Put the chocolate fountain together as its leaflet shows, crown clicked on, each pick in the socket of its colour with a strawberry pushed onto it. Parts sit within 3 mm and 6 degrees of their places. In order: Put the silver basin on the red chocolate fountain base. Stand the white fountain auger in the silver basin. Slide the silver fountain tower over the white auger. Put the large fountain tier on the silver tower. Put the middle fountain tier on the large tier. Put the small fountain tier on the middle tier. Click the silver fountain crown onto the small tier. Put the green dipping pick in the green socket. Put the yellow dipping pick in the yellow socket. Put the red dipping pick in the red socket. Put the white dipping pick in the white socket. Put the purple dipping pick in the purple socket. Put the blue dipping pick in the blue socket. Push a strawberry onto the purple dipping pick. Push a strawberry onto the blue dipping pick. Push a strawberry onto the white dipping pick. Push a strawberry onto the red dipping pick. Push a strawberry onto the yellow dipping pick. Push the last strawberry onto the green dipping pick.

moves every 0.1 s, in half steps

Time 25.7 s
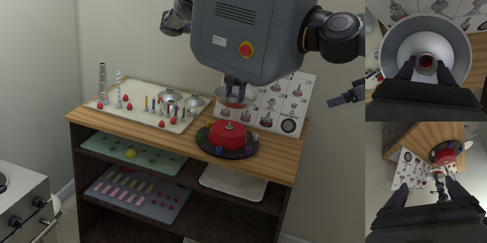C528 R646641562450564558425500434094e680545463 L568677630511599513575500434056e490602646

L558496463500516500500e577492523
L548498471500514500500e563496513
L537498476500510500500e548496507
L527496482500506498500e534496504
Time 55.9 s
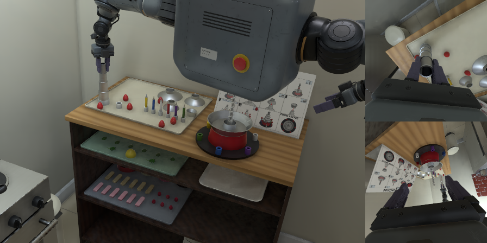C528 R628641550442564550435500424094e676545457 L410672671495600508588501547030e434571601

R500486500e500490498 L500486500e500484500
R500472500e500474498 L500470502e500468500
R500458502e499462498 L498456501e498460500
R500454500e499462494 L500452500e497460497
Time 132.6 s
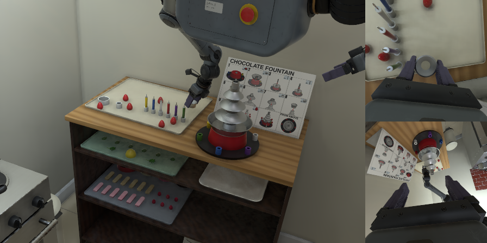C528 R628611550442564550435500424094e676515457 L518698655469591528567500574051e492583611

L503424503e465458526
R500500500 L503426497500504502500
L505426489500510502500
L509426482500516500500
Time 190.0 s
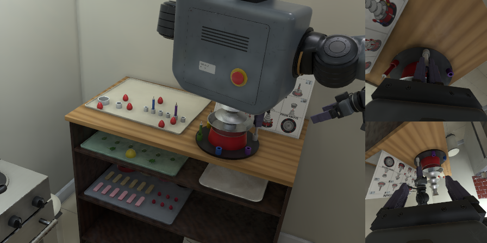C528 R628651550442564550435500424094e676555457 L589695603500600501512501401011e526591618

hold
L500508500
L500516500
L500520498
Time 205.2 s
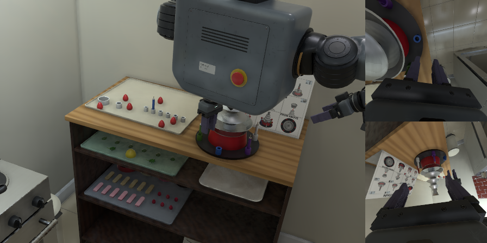C528 R628651550442564550435500424094e676555457 L530687572501600501431501428032e489587625

L435496548500484500500e363486481
L442496562500484500500e358488466
L448498570500482500500e378484460
L457500574500482500500
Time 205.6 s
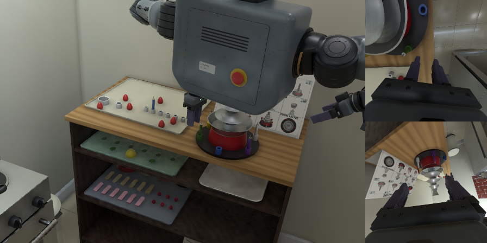C528 R628651550442564550435500424094e676555457 L518686582500600500439500421032e460584619

L459500576500484500500
L457496576500484500500
L454494577500482500500
L454494577500482500500
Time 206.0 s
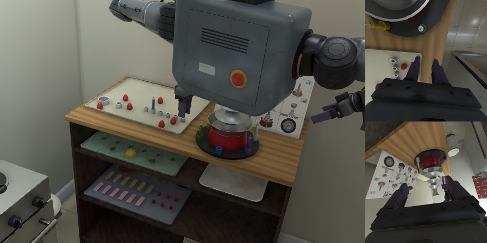C528 R628651550442564550435500424094e676555456 L508685601500600500452500413032e443580610

L455496576500484500500
L456498572500486500500
L454502569502488500500
L452504571502488500500
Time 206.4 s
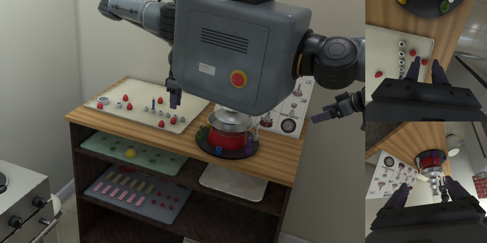C528 R628651550442564550435500424094e676555456 L498685617501600500461500408032e435578603

L450506572500488500500
L449508574500490500500
L449506574500490500500
L451502577500490502500
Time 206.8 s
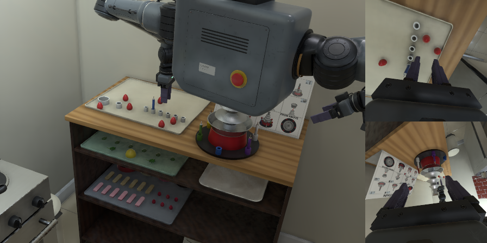C528 R628651550442564550435500424094e676555456 L486686634501600500469500405032e433578601

L451502577501490502500
L453506573502490500500e511494513
L458524564500490500500
L468540556502492500500
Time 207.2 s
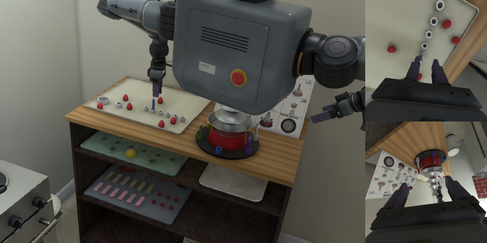C528 R628651550442564550435500424094e676555457 L477688648500600500476500403032e436578604

L481550528502496500500
L494550507
L499544498
L500534498
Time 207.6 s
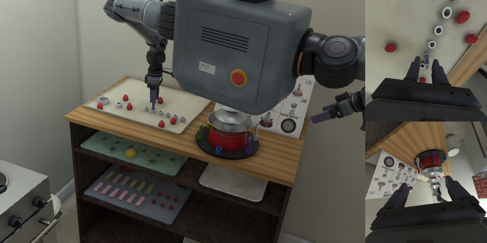C528 R628651550442564550435500424094e676555457 L474699653500600500479500402032e441581608

L498518500
L500506500
hold
hold
L499500498500500500468
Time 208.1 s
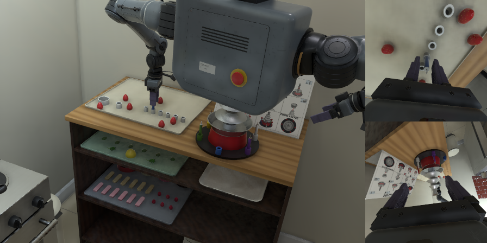C528 R628651550442564550435500424094e676555457 L474702653500600501479501402032e442582608

L495500497
hold
hold
hold
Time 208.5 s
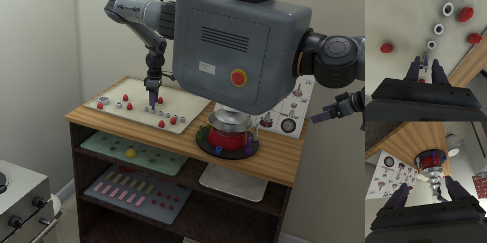C528 R628651550442564550435500424094e676555457 L473702653500600501479501402032e441582608

hold
hold
hold
hold
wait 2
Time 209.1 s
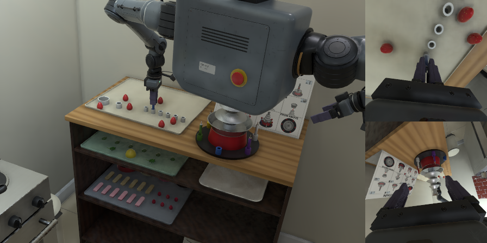C528 R628651550442564550435500424094e676555457 L473702653500600500479501402011e441582608

L500488502
L498472500
L497456495
L501448488
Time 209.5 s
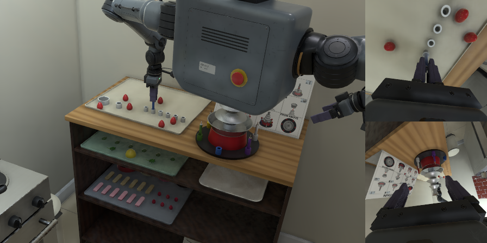C528 R628651550442564550435500424094e676555457 L473696653500600501479501402011e438580606

L511444470498502501500
L524446450498504500500
L534462434500510500500
L541482424500514500500
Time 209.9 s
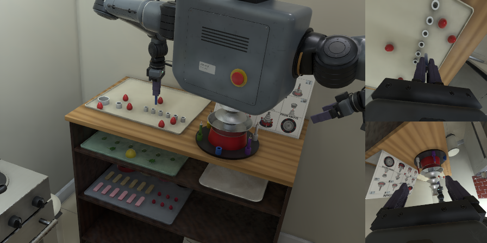C528 R628651550442564550435500424094e676555457 L477685643500600501475501403011e432577599

L547494423498518500500
L547500425498520500500
L549502425498520500500
L551504426500518500500
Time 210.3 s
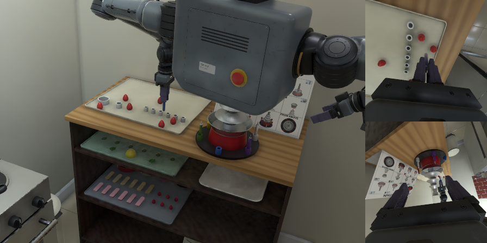C528 R628651550442564550435500424094e676555457 L486684628500600500463500407011e431577598

L549502425500518500500
L547502427498520500500
L546504429498524500500e526504527
L546506429500528500500e535504533
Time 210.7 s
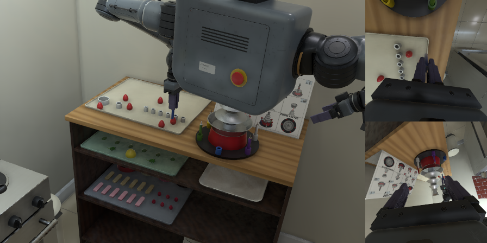C528 R628651550442564550435500424094e676555457 L498685610500600500447500415011e435579603

L543506432500530500500e539508534
L538504437500532500500e541508535
L539502442498534500500
L540502446498534500500
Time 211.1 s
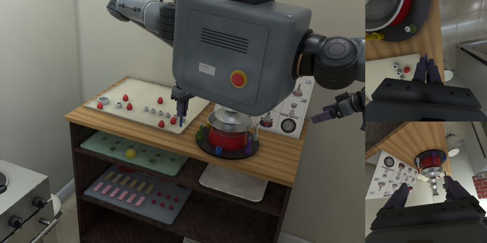C528 R628651550442564550435500424094e676555456 L507686595500600500428500431011e445580611

L540504444500534500500
L539506442500534500500
L538506445500534500500
L538504452500532500500
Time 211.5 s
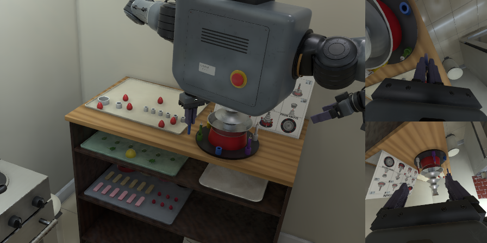C528 R628651550442564550435500424094e676555456 L516687583500600500412500452011e460584619

L538502462500532500500
L538500470498534500500
L539500476498534500500
L536502478500534500500
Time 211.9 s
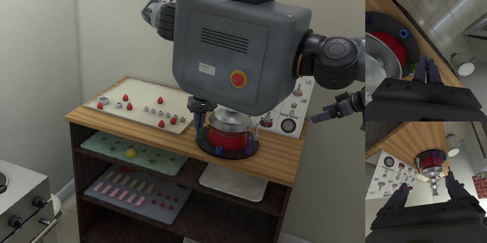C528 R628651550442564550435500424094e676555456 L524688576500600500403500475011e476588624

L536502480500534500500
L535502482500534500500
L533502483500532500500e563502505
L535502484500532500500e561500502
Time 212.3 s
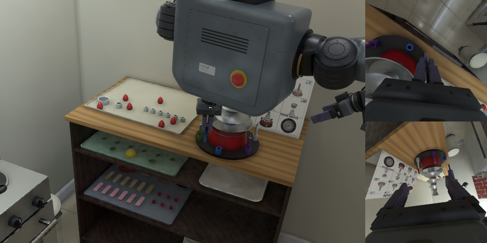C528 R628651550442564550435500424094e676556456 L531688572500600500400500498011e490589625

L540500489500534500500
L547498493500534500500
L546500499500528500500
L540504504500522500500
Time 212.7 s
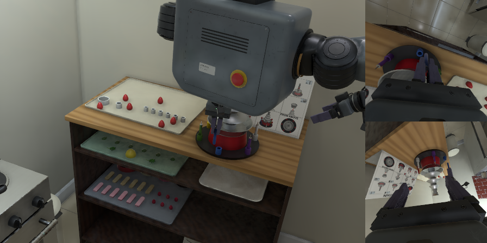C528 R628651550442564550435500424094e676555457 L540688570500600500403500523011e502589625

L529510507500516500500
L521516507500508498500
L511512505
L501504502500500500500
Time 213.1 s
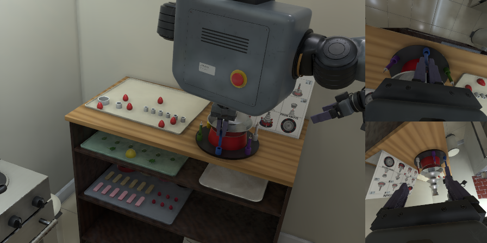C528 R628651550442564550435500424094e676555456 L546691571500600500405500532011e505591624

hold
hold
L499502498
L497506497
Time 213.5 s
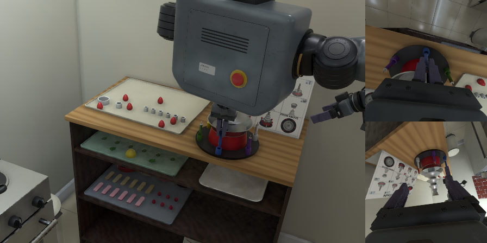C528 R628651550442564550435500424094e676555456 L546691571500600500405500533011e505591624

L499508498
L499510498
L500510498
L502510499
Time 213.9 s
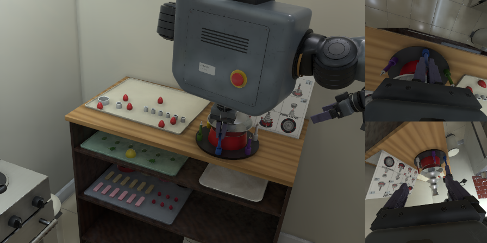C528 R628651550442564550435500424094e676555456 L546693571500600500405500533011e505592624

L502508499
L500508498
hold
hold
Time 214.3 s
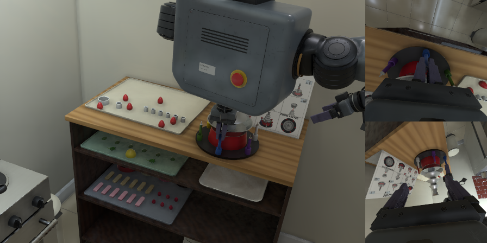C528 R628651550442564550435500424094e676555456 L546694571500600500405500532011e506593624

hold
L501510496
L501518496
L501522496
